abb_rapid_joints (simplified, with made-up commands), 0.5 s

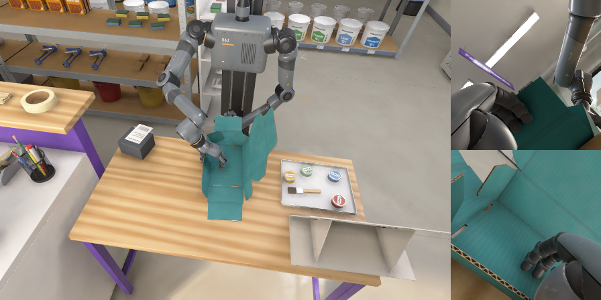R joints 49 30 -40 77 81 -77 -55, 607 -56 820, 1 -3 -100, -6 100 -3, 66, tips 17 6 123, 27 87 125, 6 88 124, -16 88 121. L joints 0 15 -71 72 -121 -96 125, 353 -16 799, 99 10 -4, -4 -1 -100, 57, tips 17 -10 124, 27 -84 125, 6 -83 125, -16 -84 121. Torso joints 612. Base. Camera 1391 76 1752, -68 -6 -73, -13 99 3
T_ROB_R: MoveAbsJ [48.8,29.8,-39.8,77.4,80.9,-77.4,-54.8], v10, fine, tool0;
T_ROB_R: g_MoveTo 65.6;
T_ROB_R: Set_thumb [16.5,5.7,123.4];
T_ROB_R: Set_index [27.3,87.3,124.7];
T_ROB_R: Set_middle [5.6,88.1,124.5];
T_ROB_R: Set_ring [-16.3,87.8,121.1];
T_ROB_L: MoveAbsJ [-0.2,15.3,-71.1,72.3,-121.3,-96.4,125.0], v10, fine, tool0;
T_ROB_L: g_MoveTo 57.2;
T_ROB_L: Set_thumb [16.7,-9.8,123.7];
T_ROB_L: Set_index [26.9,-83.9,124.8];
T_ROB_L: Set_middle [5.6,-83.1,124.6];
T_ROB_L: Set_ring [-15.9,-84.3,120.7];
Set_torso [612.3];
Set_base [0.0,0.0,0.0];

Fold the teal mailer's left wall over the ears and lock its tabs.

T_ROB_R: MoveAbsJ [48.9,29.5,-40.3,76.7,80.5,-77.5,-54.8], v10, fine, tool0;
T_ROB_R: g_MoveTo 67.3;
T_ROB_R: Set_thumb [16.7,6.2,123.4];
T_ROB_R: Set_index [27.3,87.8,125.0];
T_ROB_R: Set_middle [5.6,91.0,124.7];
T_ROB_R: Set_ring [-16.4,87.2,121.0];
T_ROB_L: MoveAbsJ [0.8,18.4,-69.0,81.7,-120.4,-90.9,120.4], v100, fine, tool0;
T_ROB_L: g_MoveTo 58.0;
T_ROB_L: Set_thumb [16.8,-9.6,123.7];
T_ROB_L: Set_index [27.0,-83.5,124.8];
T_ROB_L: Set_middle [5.6,-84.2,124.6];
T_ROB_L: Set_ring [-16.3,-84.2,120.7];
